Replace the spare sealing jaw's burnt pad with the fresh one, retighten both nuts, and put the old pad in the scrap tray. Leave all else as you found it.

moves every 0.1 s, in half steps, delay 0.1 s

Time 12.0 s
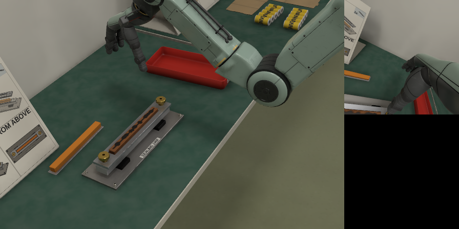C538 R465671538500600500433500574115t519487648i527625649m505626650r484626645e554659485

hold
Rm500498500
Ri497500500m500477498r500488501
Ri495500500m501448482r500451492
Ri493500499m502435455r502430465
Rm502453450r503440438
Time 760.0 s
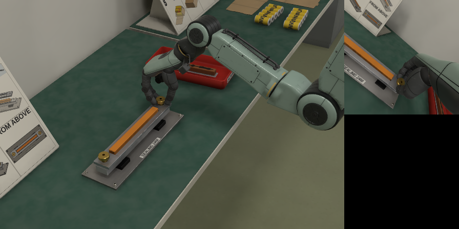C538 R487705535500600500411500546018t517537648i531573649m508575650r486551568e583670475

R498500502500508500500
Rt509522493i498491497
R500500502500504498500
hold
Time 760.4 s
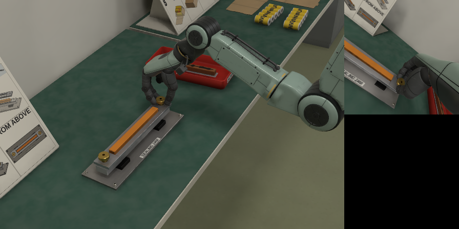C538 R487705535500600500413500550018t517537648i531573649m508575650r486551568e583670475

R500500502500504500500
hold
hold
hold
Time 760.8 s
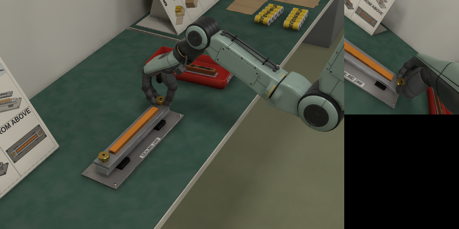C538 R487705535500600500414500551018t517537648i531573649m508575650r486551568e583670475

Rt509523493
hold
hold
hold
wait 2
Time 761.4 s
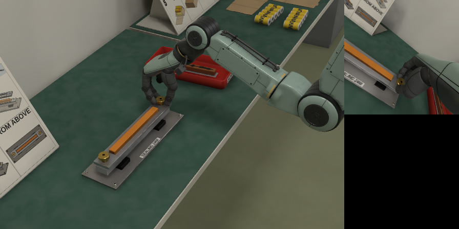C538 R487705535500600500414500551018t518537648i531574649m508575650r486551568e583670475

hold
R498500502500502500500t510523493
R498500502500506500500
R500500502500508500500
R498500502500510500500
R498500500500512500500
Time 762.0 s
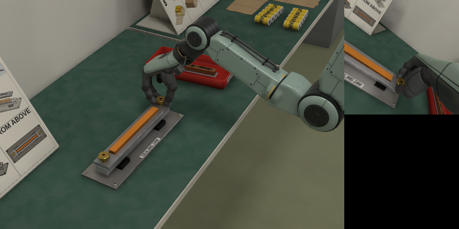C538 R487705535500600500416500555018t520537649i531574649m508574649r486551568e583670475

R498500500500512500500
R498500502500512500500
R498500502500512500500
R498500502500512500500
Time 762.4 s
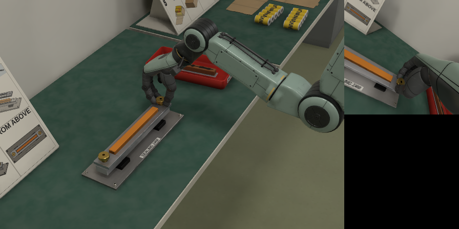C538 R487705535500600500421500561018t520537649i531574649m508574649r486551568e583670474

R498500500500512500500
R498500500500512500500t506523492
R498500502500512500500
R500500502500514500500
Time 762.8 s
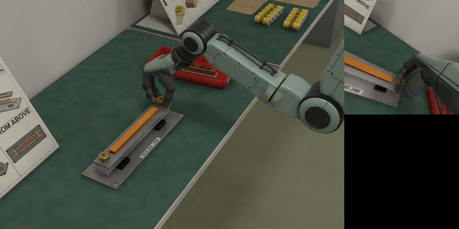C538 R487705535500600500426500568018t520537649i531574649m508574649r486551568e582670473

R500500502500514500500
R500500500500512500500
R500500500500512498500
R498500500500512498500
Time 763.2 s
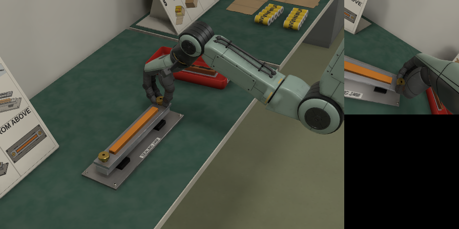C538 R487705535500600500433500574018t520537649i531574649m508575650r486551568e582670473

R498500500500512500500
R500500500500512500500
R500500502500512500500
R500500502500512500500
